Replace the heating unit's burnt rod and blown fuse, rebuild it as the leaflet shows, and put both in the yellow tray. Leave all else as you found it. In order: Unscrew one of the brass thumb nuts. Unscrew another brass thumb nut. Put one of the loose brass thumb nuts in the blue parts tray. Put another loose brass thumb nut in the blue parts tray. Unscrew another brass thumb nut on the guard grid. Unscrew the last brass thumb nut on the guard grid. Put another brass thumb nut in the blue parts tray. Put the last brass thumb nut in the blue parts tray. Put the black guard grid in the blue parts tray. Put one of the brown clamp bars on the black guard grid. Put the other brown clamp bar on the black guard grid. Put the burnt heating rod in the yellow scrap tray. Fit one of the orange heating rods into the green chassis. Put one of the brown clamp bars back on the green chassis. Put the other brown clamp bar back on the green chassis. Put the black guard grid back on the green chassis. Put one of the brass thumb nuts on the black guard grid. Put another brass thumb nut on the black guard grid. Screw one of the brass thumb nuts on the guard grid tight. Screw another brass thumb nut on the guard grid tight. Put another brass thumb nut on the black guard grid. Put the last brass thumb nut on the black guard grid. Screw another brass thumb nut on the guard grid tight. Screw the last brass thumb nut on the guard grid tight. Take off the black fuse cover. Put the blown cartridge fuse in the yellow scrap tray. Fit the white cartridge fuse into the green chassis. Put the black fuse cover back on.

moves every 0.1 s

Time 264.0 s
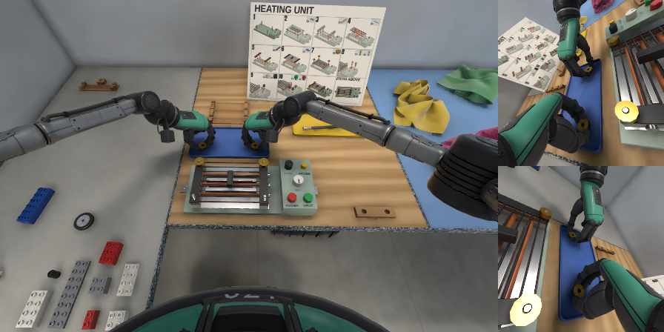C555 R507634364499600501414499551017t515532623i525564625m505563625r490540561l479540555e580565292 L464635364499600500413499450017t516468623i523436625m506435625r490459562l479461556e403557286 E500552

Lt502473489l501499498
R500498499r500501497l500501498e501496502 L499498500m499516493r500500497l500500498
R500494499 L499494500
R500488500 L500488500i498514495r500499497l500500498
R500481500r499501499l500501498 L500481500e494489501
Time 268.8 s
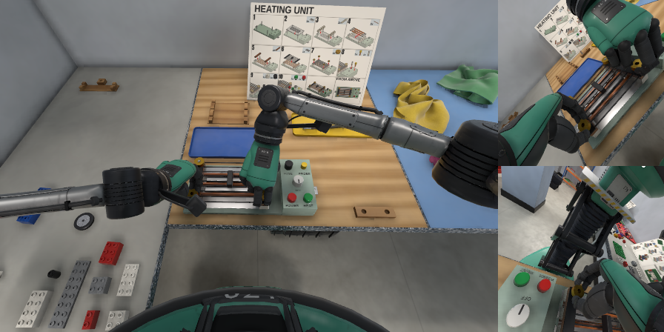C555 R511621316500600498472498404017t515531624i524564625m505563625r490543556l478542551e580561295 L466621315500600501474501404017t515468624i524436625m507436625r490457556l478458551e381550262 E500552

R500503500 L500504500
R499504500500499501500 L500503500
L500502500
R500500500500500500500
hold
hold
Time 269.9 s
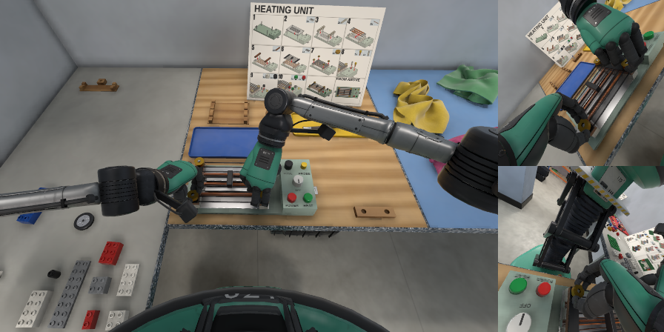C555 R511622316499600498457498410017t515532624i524564625m505563625r490543556l478542551e583562293 L466623315500600501457501410017t516468624i524436625m506436625r490457556l478458551e380549261 E500552

R500500500500528500500 L499501500499528500500e495485497
R500500500500534500500e528500484 L499501500499534500500
R500500500500536500500 L499501500500536500500
R500500500501534500500 L499501500500534499500
R500499500501533501500 L499501500500532499500
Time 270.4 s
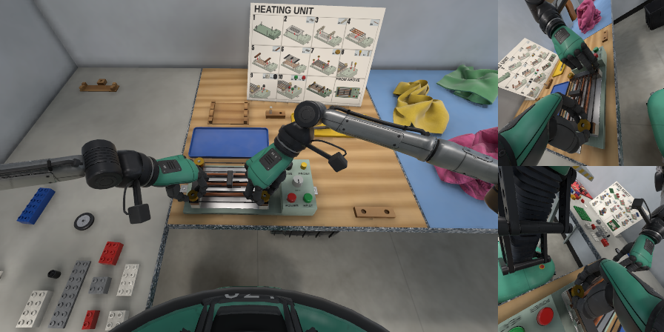C555 R511622316499600499413499451017t515531624i524564625m505562625r490543556l478542551e596563285 L466623315501600501413501450017t515468623i524437625m506436625r490457556l478458551e379541262 E500552

R500500500500532501500 L499501501500532500500
R500500500500534500500 L500501501500535500500
R500500500500537500500 L500501501499538500500
R499500500500539501500 L500501500499540500500e514503524
R499500500500543501500e510518472 L500501500500544500500
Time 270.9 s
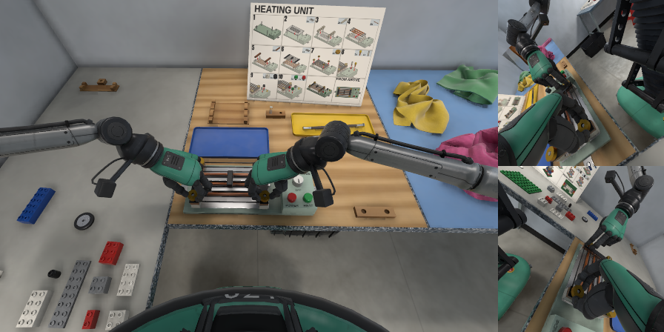C555 R512622315498600500402498518017t515531624i524563625m505562624r490543556l478542551e607562275 L466623316501600501402501517017t515468624i524437625m506436625r490457556l478458551e384541271 E500552

R500500499500548500500e501533466 L501501500499549500500
R500500499500552499500 L501501500499552500500
R499500500500553500500 L501501500499553500500
R499500500500553500500 L502501499499553500500e537504533
R499500500500553500500 L502501499500553500500
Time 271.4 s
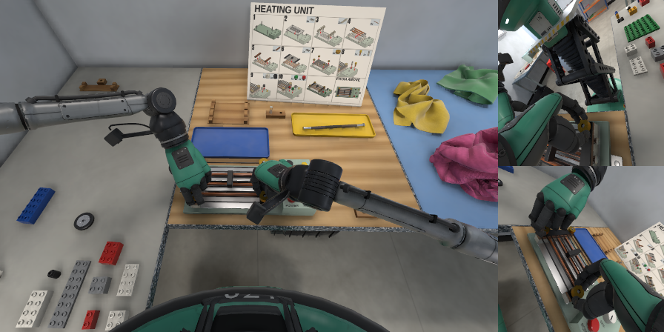C555 R511622314498600501450498587017t515531624i524563625m505562624r490543556l478542551e603579261 L466623316501600500450501586017t515469624i524438625m506436624r490457556l478458551e399544288 E500552

R499500500500553499500 L502501499500554500500
R498500500500553499500 L502501499499554501500e537493524
R498501501500554499500 L502501499500553501500
R499501501500550499500t504528488m501490495 L501501498500549501500t500472489i498511496m499514494e528491515
R499500500499531498500 L501501498499531501500
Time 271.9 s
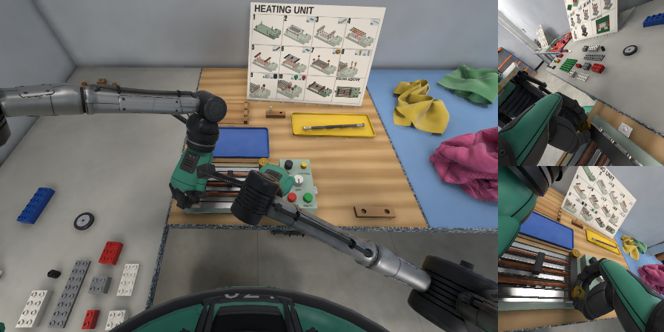C555 R509622314499600503549498587017t513531624i524562625m506562624r490543556l478542551e576596259 L467623316500600499548501588017t516470624i524438625m506437624r490457556l478458551e416541299 E500552

R499500500499511498500 L501500498499512501500
hold
Rt507528489 L501501498
Rt506522493i498489497m500492497 Lt500478492i498508497m500511496
R500501500499499500500t502507498i499496499m500497499 L500501498501499500500t500492498i499503499m500504499
R501501500498498500500t500499500i500501500m500501500 L500500498502498499500t500501500i500499500m500499500
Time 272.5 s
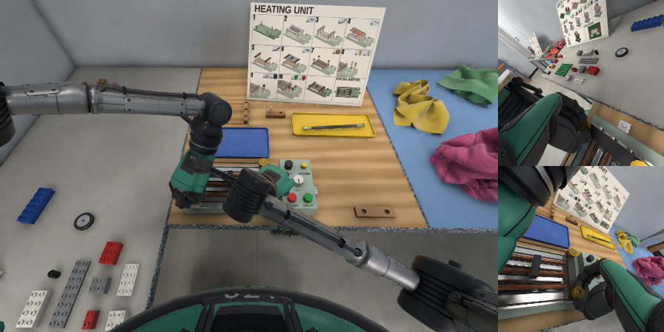C555 R509622314500600503552498585018t512530624i524562625m507563625r490543556l478542551e573597259 L466623316500600500551500586018t516470624i523437625m506437624r490457556l478458551e418540300 E500552

R500501499498497500500t500499500 L500500498501496499500t500501500m500499500
R500501499499492499500t500499500i500502500m500502500 L500500499500492500500t500501500i500498500m500498500
R500501500499474499500t500499500i500502500m500503500 L500500499500474500500t500501500i500497500m500497500
R500501500499455500500t500494500i500506500m500506500r500499501l500499501e549480503 L500500499500456500500t500505500i500494500m500494500r500501501l500501501e478505489
R501501500500446500500t501492500i500507500m500508500r500499502 L499500500500447500500t500508499i500492500m500493500r500503503l500500503
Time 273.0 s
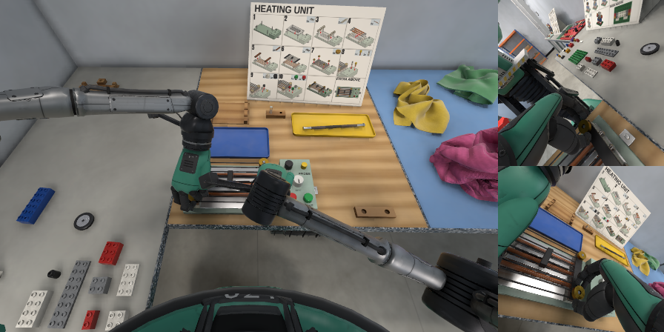C555 R510622314501600501516499599026t512526624i524566625m507567625r490543556l478542551e584592259 L467623315500600501515499599026t515474624i524433625m506433625r490458556l478458551e412542297 E500552

R501500499500445500500t502492500r500498506l500499504 L500500500500444500500t500507500r500502506l500501504e467503479
R500499499499444501500t502497500i499503500r500499504l501497505 L500500500500444500500t500503500r500501504l501502506
R500499499499444501500t502500500r500499507l501498506 L499500500500445499500m501499501r500500503e463498471
R500500500499446501500r500499505l500500503 L499500500500445499500r500500502l500501502
R500499500499447501500r500499503l500501503e515466522 L500499501500446499500t500499500r500500502l500500502
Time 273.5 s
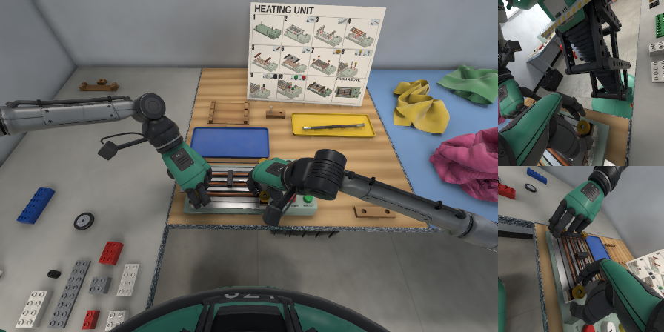C555 R511623314501600500423500564038t515520624i523572625m507573625r490541564l478539557e606574264 L466623315498600500423499563038t515480624i524427625m506427625r490460562l478460558e394542283 E500552

R500499500499448501500r500500502l501500502e508461531 L500499500501448499500r500500502
R501499501499449501500r500500501l501500501e499467534 L499499500501449500500r500500502
R502499502499455502500m500500501l500500501 L499499500501454500500r500500502
R500499501499461502500 L500499500501461499500r500500502l501501501
R499499500499465501500 L501499499501466499500
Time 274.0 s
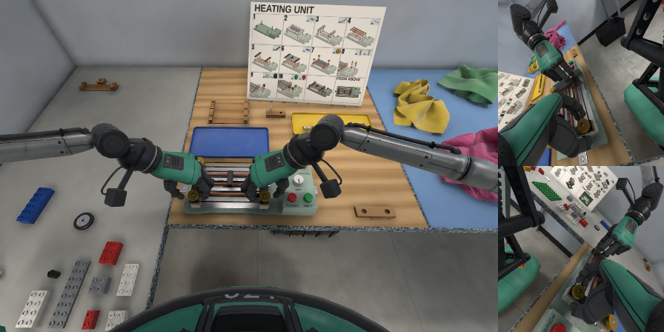C555 R512622315499600500402499482038t515520624i523572625m507574625r490540566l478539559e604562278 L466623315498600499402498480037t515480624i524427625m507427626r490460565l478461559e382538268 E500552

R499499500499466500500 L501499499500467499500
R500499500500467500500 L501499499500467499500e494511484
R500500500500467500500 L501500499500467500500e495520483
R500500500500465499500 L500500500500465500500e499524486
R500500500500458499500 L500500501501457501500e503529491
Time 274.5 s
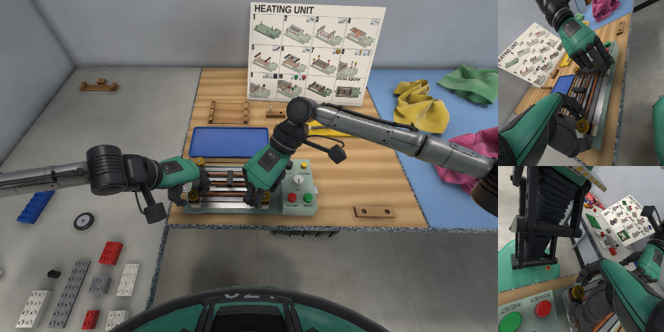C555 R511622315499600500432499427038t515520624i523572625m507573626r490540566l478539560e591563288 L466623315500600498432498427037t515480624i524427625m507427626r490460566l479461560e379545260 E500552

R500500500500451500500e461489526 L499500501501450501500
R500500500500447500500 L500499502501446500500
R500500501500445499500 L500499502501444500500
R500500500500445499500e462487517 L500500500500444501500
R499499500501449499500e468475517 L500500499500448502500e538534528
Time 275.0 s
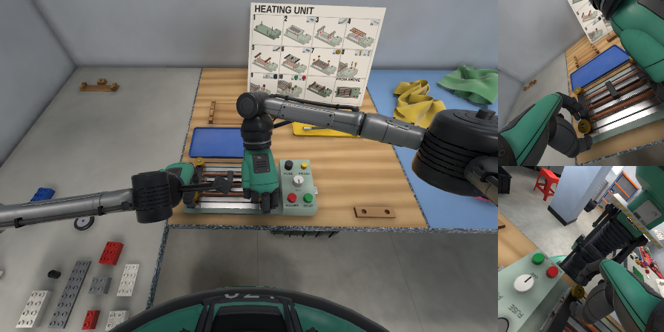C555 R510623316499600499514499401038t515520624i523572625m507573626r490540566l478539560e571558299 L466623315502600499515499401037t515480624i524427625m507427626r490460566l479461560e390563267 E500552

R500499500501468499500 L501499499500467502500
R501500500500488499500e492490504 L501499499
R500500499
hold
hold
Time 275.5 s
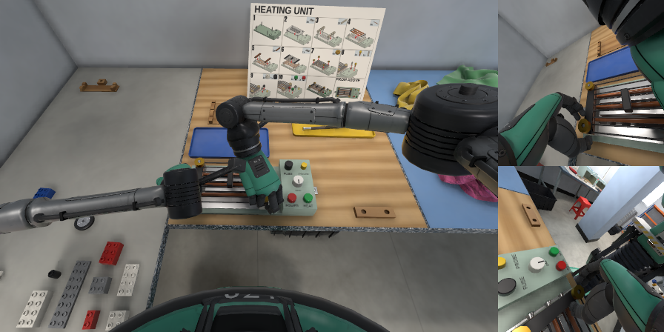C555 R510623316500600499551499414038t515520624i523572625m507573626r490540566l478539560e566552302 L466623315500600500551499414037t515480624i524427625m507427626r490460566l479461560e396568272 E500552

R500500500
L500500500
hold
L500500500
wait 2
R500500500500501500500t500505501i500496501m500494500 L500500500t500495501i500504501m500506500
R500501500500502500500t500510501i500490501m500489500 L501500500500502500500t500490501i500510501m500511500
R501501500500503500500t500504500i500499500m500497499l501500500 Lt500490500i500510500m500506500
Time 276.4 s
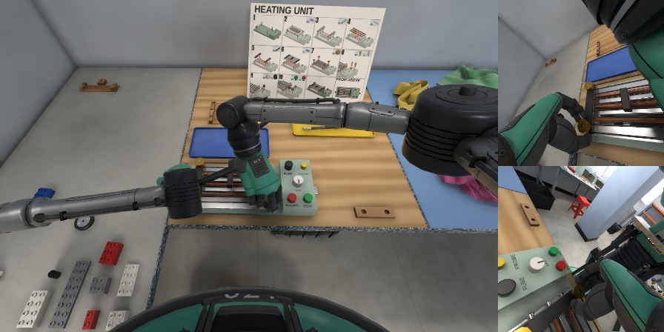C555 R510623316500600499549499413025t515526625i523566626m507566626r490540566l478539560e566553302 L466623315500600500550499413024t515473625i524433626m507434626r490460566l479461560e396568272 E500552

Rt501515496i500493498m499492497r500500498l501500498 L500500500500502500500m500505500
R500499500500502500500t500504500i500496500m500497500r500500501l501500500 L500501500500503500500t500495498m500503498l500500499
R500499500500506500500t500508498i500494499m500496499r500500499 L500500500500506500500t501486495i499506497m499508496r500500498l500500498
R500499499500525500500t502518495i499491498m500491497r500500498l500500498 L500500500500524500500t502476491i498511496m499511495r500500497l501500497
R500500499500544500500t503529488i498486495m499486494 L500500500500544500500t502474490i498511496m499512495
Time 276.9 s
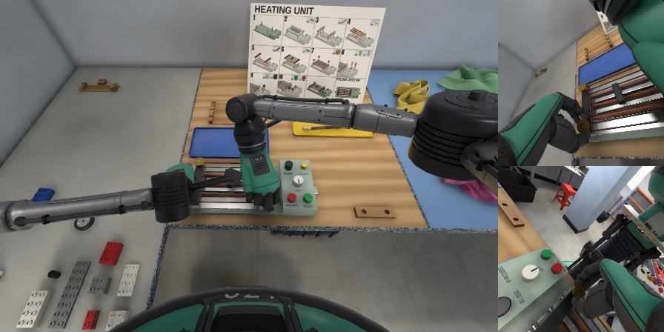C555 R510623316500600499523499403019t515530624i524563625m506564625r490540564l479539558e569554301 L466624315500600499525499403018t516470624i523437624m506437624r490460564l479461558e392565269 E500552

R500499500500553500500i498487495r500500497e536506489 L499499500500554500500t502474490i498511497m500512495r500500497l501499497
R500499499500554500500t504530488i498486495m499485494r500500497l501500498 L500499500500555499500t502472489i498512497m500513495r500500497
R500499499500551501500m500486494l501501498 L500499500500551499500i498512496l500500498e480468483
R500499499500547501500t504527490i497487496r500500497l501501498 L500500499500547499500r500500497l500500498
R500499499500543501500t504524491i497489496m500489495l500500498 L500500499500543499500t501474490l500500498e494478500
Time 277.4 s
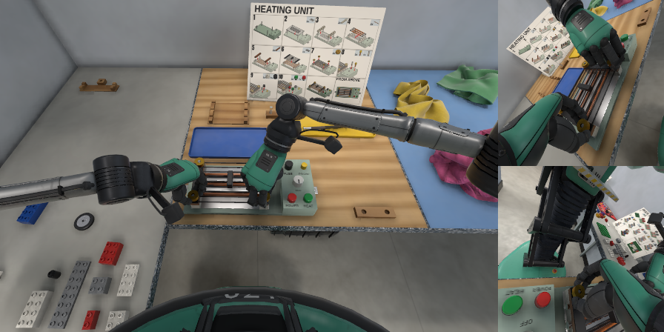C555 R511623316500600499441499419017t515530624i525562625m506563625r490540561l479540555e589557293 L466624315498600499442498418017t516469624i523437625m506437625r490460560l479461555e380549260 E500552

R500499499500538501500t503520493i497491497m500491496r500501497l500500498e531497482 L500499500500538499500t500476490i499510496m500512495r500499497l500499498
R500499499500535500500t503517495i498493498m500493498l500500498 L500499500500535499500t501477491m500511495l500499498
R500499500501535500500t503514496i499494498m500494498r500501498l500501498 L500499500500535499500t501478492i498509497
R500499499501536501500t503513496r499501498 L500499500500536500500t501477491i498510497r500499499l500499499
R501499499501536500500t502512497m500494498l500501499 L500499500500537500500t501475491i498511497m500512495l500499499
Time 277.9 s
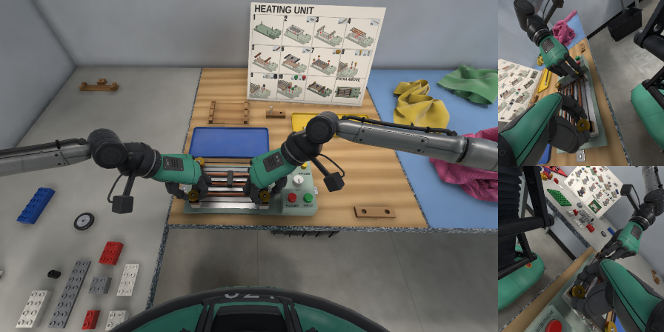C555 R512623315499600500403499476018t515530624i524563625m506563625r490541557l479541552e603555283 L466623315499600500404499474017t516469624i524437625m505437625r490459557l479459552e381543265 E500552

R500499499500537500500t502514496i498493498m500493497r499501499l500501499 L501499500499538500500r499499499
R500499499500540500500t503518494i498491497m500491496r500502499e514507480 L501499500499541500500r499499499
R500499498500543500500e510524473 L501499500500544500500t500477491m500511495
R499500498500548500500t503519493e502540468 L501499500500548500500t500479492i498510497m500510496r500498499
R500500499501553500500t504520493i498490497m500490496e492544472 L501499499500553500500t500480493i498509497
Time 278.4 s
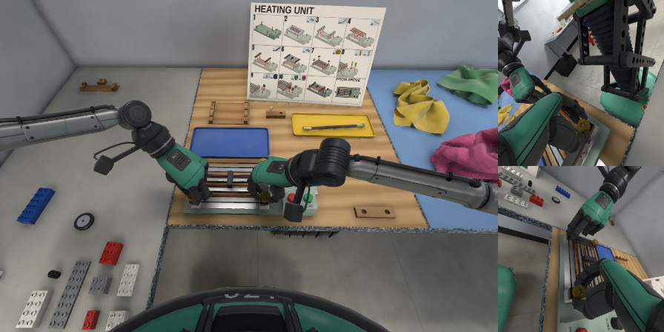C555 R511623314500600499420500560018t514531624i524562625m506564625r490543556l478542551e609564271 L466623316500600501419499559017t516469624i524437625m505437625r490457556l478458551e390546278 E500552

R500499500501555500500t505522493m500489496 L501499499500556500500t500481493m500509496
R499498501501556500500t505523492i497488496m500488495 L501499499500556501500
R499498500501556499500 L501499499500556501500i498508497e538498530
R499499500501556499500t504521493i498490497m499491496 L501499499500556501500t500478492i498510497m501510496e537491528
R499499500500556499500t503520494 L501499499500556502500t500475491m500511496
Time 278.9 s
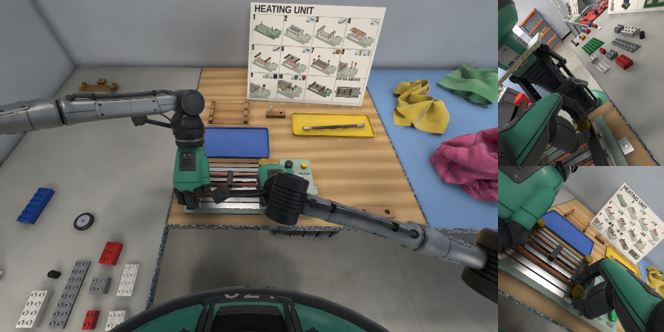C555 R510623314499600501501499600018t515530624i524562625m506562625r490543556l478542551e593585265 L466623316502600501500499600017t516470624i524437625m506437624r490457556l478458551e408546294 E500552

R499499500500554499500t503519494i498491497m500492497 L501499499500554502500t500474490i498512496m500512495e529493517
R499499500500537498500t503518494m500493497 L500499499500537501500m500511495
R499498500500515498500t504517495i498493498m500494498 L500499499500516501500t500476491i498511496
Rt504516496
R500499500
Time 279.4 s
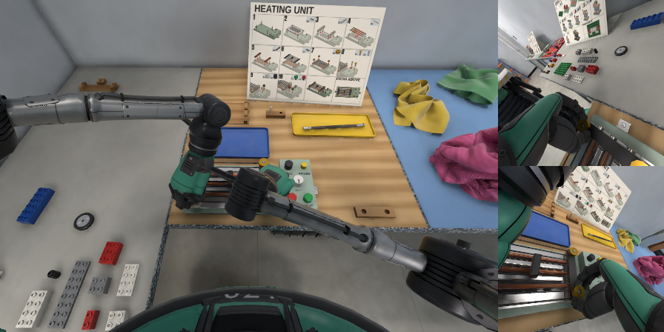C555 R509623314500600501552499585018t515530624i524562625m505563625r490543556l478542551e576593265 L467623316501600500552499586017t515469624i524437625m506437625r490457556l478458551e416544298 E500552

Rt503513496i499494498m500494498 Lt500480493i498508497m500508496
R500499500t501506498i499497499m500498499 L500499499500499500500t500492498i499504499m500504499
R500499500500499500500t499500500i500501500m500501500 L500499499500498500500t500501500i500499500m500499500
R500499500500497500500t500499500 L500499499500497500500t500501500i500499500
R500499500500494500500t500499500i500502500m500502500 L500499499500495500500t500501500i500498500m500498500
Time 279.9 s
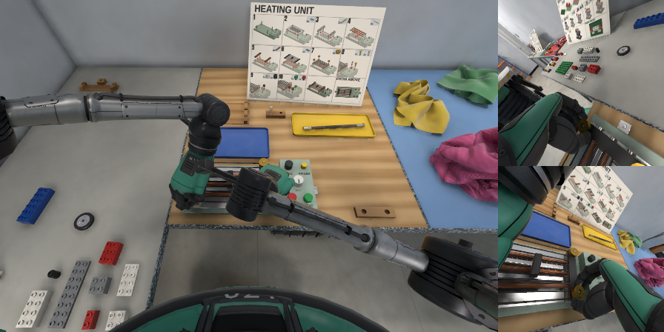C555 R510622314500600501551499586021t515528625i524564625m505564625r490543556l478542551e577592265 L467623315501600500549499587021t516472624i524436625m506436625r490457556l478458551e416545298 E500552

R500500500500478500500t500498500i500502500m500502500e524489503 L500499499500478500500t500501500i500498500m500498500
R500500500500458500500t500496500i500505500m500505500 L500500500500458500500t500504500i500496500m500495500
R501500499500448500500t500493500i500508500m500508500r500499502l500499501 L500500500500447500500t500507499i500493500m500493500r500501502l501502503e473504484
R501500498500445500500t500493499m501506500r500498506l501498505 L500500500500445500500t500507499r500502506l501502506
R501500498500444500500t500497500r500498504l500498504 L499499500500444500500t500504500r500502504l500501504
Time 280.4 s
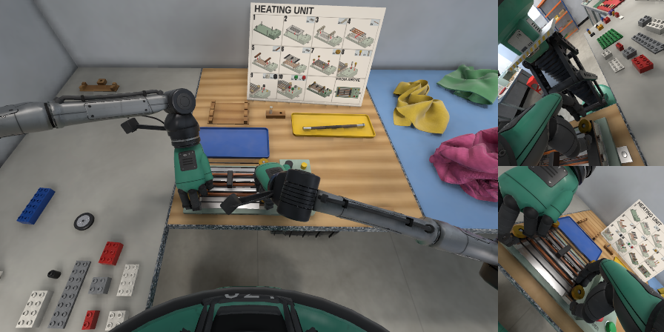C555 R510623314501600501480499598036t515521624i524572625m506572625r490542558l478541553e597581266 L467623315500600501478499598035t515479624i524429625m506429625r490458558l479460554e405547292 E500552

R501500499499444501500m501501500r500498506l501499506 L498500500500444500500r500502506l500500502e463499471
R501499499499446501500r500499505l500499504 L499500500500446499500t500499501r500501505l500500502
R500499500499448501500t500501500l501499504e516463518 L500500500501448499500m500499500
R500499500499451502500l500500502e507459527 L499500500501451500500r500500502
R501499502499454502500r500500501e499464529 L499500500500453499500r500500501l500500502
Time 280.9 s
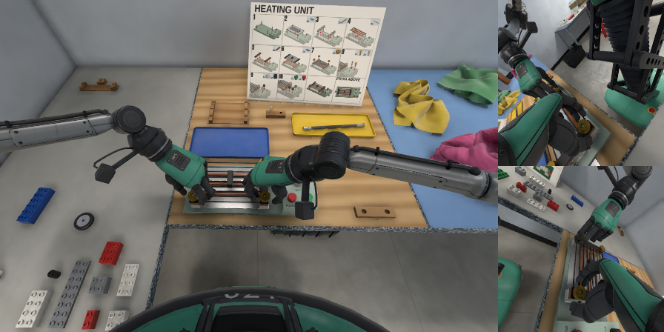C555 R511623314500600500404500528037t515521625i524573625m507573625r490540565l479539560e609561274 L466623316498600500404498527037t515479625i524428625m506427625r490460565l478460558e388545276 E500552

R502499502500457501500r500500501 L500499500500455499500i500499500
R501499501500460501500 L500500499501459500500
R500499500499462501500 L500499500501463500500
R499499500499464500500 L500499499501465499500
R499500500499464500500 L501500499501465499500e493506483
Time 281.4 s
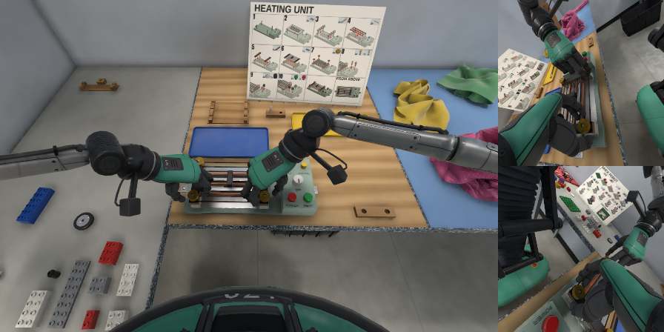C555 R512622315499600500410499457037t515521625i524573625m507573625r490540566l478539560e601557284 L466623315499600499410499456037t515479625i524427625m506427625r490460566l478461559e380542264 E500552

R500500501500464500500 L501500499500465500500e496516483
R500499501500464500500 L500500499500463500500e499522484
R500499500500459499500 L499500500501458500500e503526488
R500500500500452499500 L499500500501451500500
R500500500500447499500e457491523 L500499501501446500500
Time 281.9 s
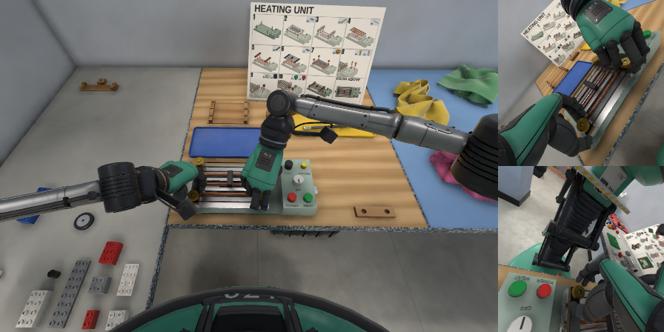C555 R511622316499600499468499405037t515521625i524573625m507573625r490540566l478539560e585558295 L466624315500600498469499405037t515479625i524427625m506427625r490460566l478461559e381554258 E500552

R499500500500445499500e457486521 L500499502501445501500
R500500501500445499500 L500500501500444501500
R501501500500446499500e466490511 L500500500500445501500
R501500500500463499500 L501500498500463502500
L501500498499485502500
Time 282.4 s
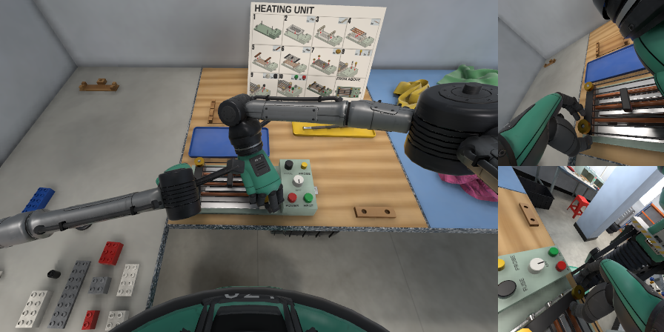C555 R510622316500600498550499413037t515521625i524573625m507573625r490540566l478539560e566552302 L466623315501600500551499414037t515479625i524427625m506427625r490460566l478461559e396573267 E500552

R500500500501497499500
hold
Rt500502500i500498500m500498500 Lt500498500m500501501
R500500500500502500500t500508500i500492500m500493500 L500500500500501500500t500495500i500506500m500507500
Rt500503500i500497500m500498500 L500499500500502500500t500495500i500511500m500511500
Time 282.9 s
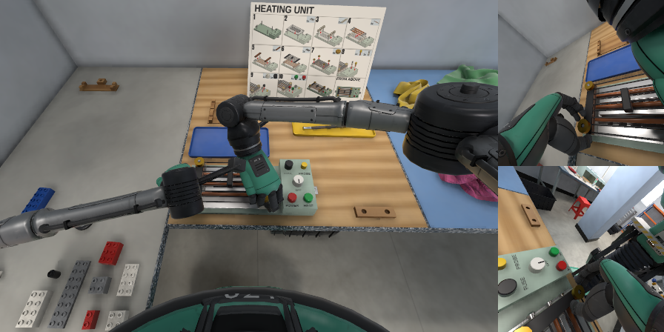C555 R510622316501600499549499413029t515525625i524568626m507569625r490540566l478539560e566552302 L466623315501600499551499414030t515476625i524430625m506431625r490460566l478461559e397574267 E500552

R500500500500502500500t501511498i499495499m500495499r500500499l501500499 L500499500500503500500t500495500m500505500
R500500499500503500500t500503500i500496500m500497500r499500500l501500500 L500500500500503500500t500495500i500504500m500505500
R500500499500503500500t500504500m500496500r500500501 L500500499500502500500t500495500
R500500499500504500500t499497500i500496500m500496500r500500501 L500500499500503500500t500497499i499502500m500502499
R500500500500520500500t500509498i499497499m500497499r500500499l500500499 L500501500500520500500t501486496i498508498m500506497r500500498l501500499
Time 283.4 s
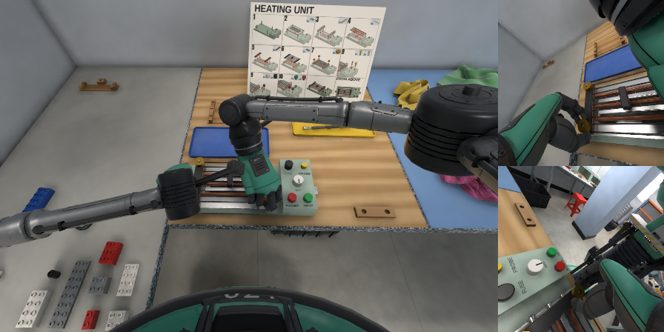C555 R510622316501600499542499409022t515527624i524564625m507564625r490540566l479539560e567552302 L466623315501600499543499410020t516472625i524436626m506437625r490460566l478461559e396573267 E500552

R500500500500541500500t501518494i499494497m499494497r500500497l500500497 L500501500500542500500t502475491i498514496m500512495r500500497l501500497
R500500500500552500500t502522493i499492497m499492496e535506489 L500500499500553500500t502472489i498515495m500513495e464459480
R500499499500554500500t503521493m499491496r500500497l501500497 L500500499500555500500t502471488i498517494m499513494r500500497
R500499499500552501500t503523492i498490497m500490496r500500497 L500500499500553499500t502473489i497516494r500500497l501500498
R500499499500550501500t503525490i498489496m500488495l501501498e542503479 L501499499500551499500t502475491i497515495m500512495l501499498e485466494
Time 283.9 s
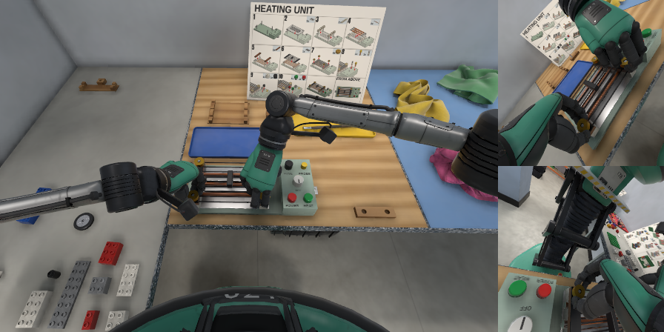C555 R511623316500600499450499414018t515531624i524563625m506564624r490540562l479539556e584556295 L466624315498600499451498413016t516469624i525437625m505438624r490460561l479460555e381555258 E500552

R500499499500545501500t503527489i498488496r500500497l500500498 L500499499500546499500t501478492i497514495m501511496r500500497l500499498e492467506
R499499499500539501500t503528489i498487496m499486495l500500498 L500499499500540498500t501480493i497513496m501510497l500500498e498473512
R499499499501536500500m499486494r500501497l500500498 L500499499499535499500t501483495i498510497m500508497r500499497l500500498e502479515
R499499499501535500500 L500499499500534500500t500487497i498508498m500507498l500499498
R499499500500535501500t502527490i498488496m500487495r500501498l500501498 L500500499500535500500t500489497i498507498m500505498
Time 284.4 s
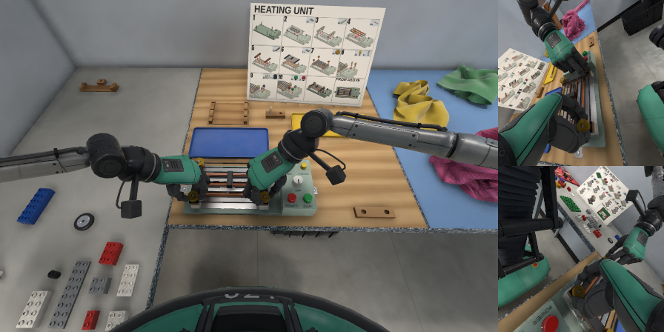C555 R511623315500600500405500469017t516531624i524562625m506564624r490541558l479540553e600556285 L466624315498600500406499467018t515470624i524437626m506438625r490459558l479459552e380542264 E500552

R500500500500535500500t501519494i498492498m500491497r500501498 L500500499499536500500t500491497i498506498m500504498r499499498l500499499
R500500500500536500500t501517495i498493498m500492497 L500500500499537499500t500493498i499505498l500499499e511502520
R499500499500539500500r500501499l500501499e515506482 L500500500500540499500t500492498i499507498r500499499
R499500499500543500500t502519494i499492497m500491496r499501499e510522475 L500499500500543500500t501486496i499509497m501506498r500499500
R499500499500547500500t502521493i499491497m500490496e502539468 L500499500500548500500t502479493i498513496m500510496
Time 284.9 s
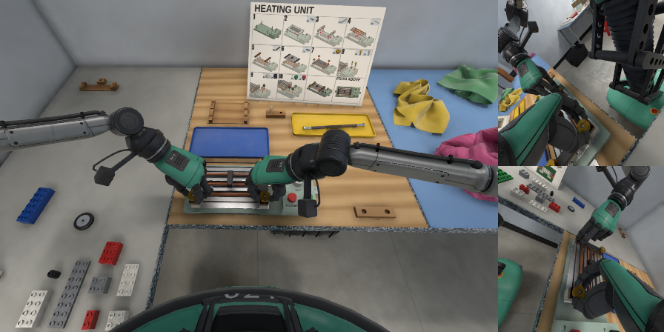C555 R511623314500600500409500541018t515530624i524562625m506564625r490542556l478541551e609559275 L466624315499600501409499541018t515471624i525437625m506438625r490458556l478458551e387544275 E500552

R500500500500552500500t503522492r499501499e493544471 L500499500500552500500t502480493i498512496
R500500500501556500500t503523492m500489496 L500499500500554500500t501478493i497512496m500510496
R500500500501557499500t504524491i498491497 L500499500500555500500t501480493m500509496r500499499
R500500500500556499500i498490497m500488495r500501500 L500499500500556501500t501481494i497511497m501508497e537499528
R501500501500556499500 L500499500500556501500t501482494m500507497
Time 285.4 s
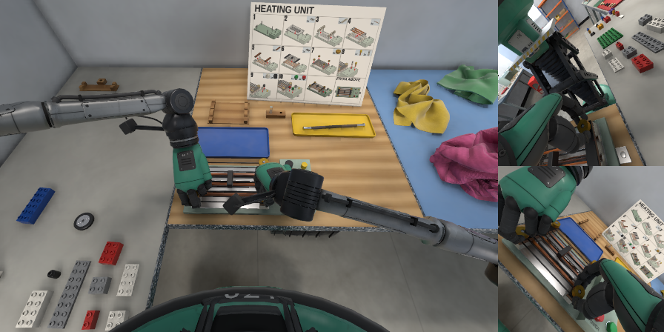C555 R510623313499600500488499599018t515530624i524562625m507564625r490543556l478542551e599580265 L466624315501600501488500599017t516471624i524438626m506438625r490457556l478458551e405546292 E500552

R501500501500556499500m499488495 L500499500500555501500i498510497e532494520
R500500500500555498500t502523492i498491497m499489496 L500499499501554501500t500484496i498509497m500506498
R500500499500540498500t502522492i498492497m499490496e457518503 L500499500501539501500t499486496m501505498
Rt502521493m500491496 L500499500500517501500t499487496i499508497m501504498
R501500499499504498500t502519494i499493498m500491496 Lt499488497i499507498m501503499
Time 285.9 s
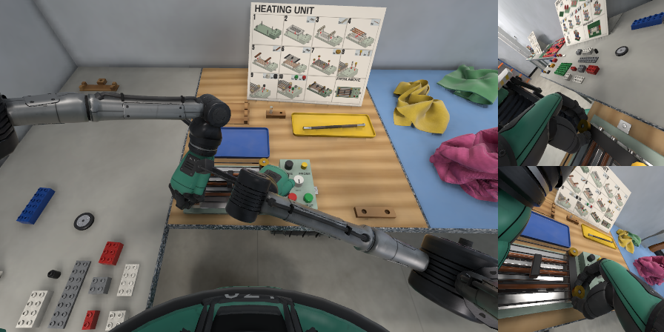C555 R510623314500600502552499585018t515530624i523562625m506564625r490543556l478542551e577592266 L467623315500600500552500586018t515471624i524438625m506438625r490457556l478458551e416544298 E500552

Lt499493498i499504498m500502499
Lt499492498i498505498
Rt501517495i499493498m499492497 Lt499493498i499505498m500502499
R501500500499499500500t500508498i499497499m500496499 Lt500497500i500502500m500501500
R501500500500498500500t500499500i500501500m501500500 L500499500501498500500t501500500i501500500m501500500
R500500499500497500500m500501500 L500500500501497500500t500501500i500499500m500499500
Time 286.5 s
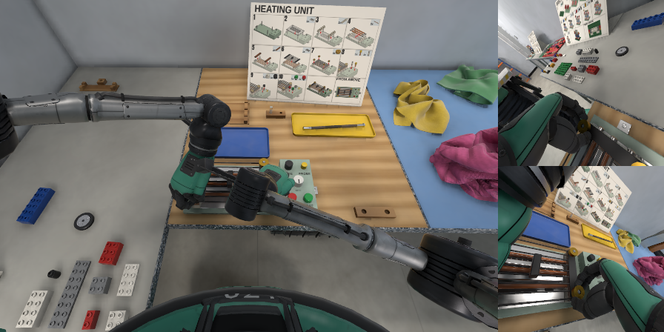C555 R510623314500600501552499585019t516529624i524562625m506564625r490543556l478542551e577592266 L467623315500600500551500586020t515472625i525437626m506438625r490457556l478458551e416544298 E500552

R500500499500495500500t500499500i500502500m500502500 L500500500500496500500t500502500i500498500m500498500
R500500500499480500500t500498500i500502500m500502500 L500500500500480500500t500502500i499498500m500498500
R500500500499460500500t500496500i500504500m500504500 L500500500500460500500t500504500i500496500m500496500e483503491
R500500499500448500500t499492500i500508500m500507500r500498503l500499504 L500499500500448500500t500507500i500492500m500491500r500502504l501502503
R501500499500445500500t499494500r500499503l500499503e553465500 L501499500500445499500t500505500i500493500r500501504l500501503
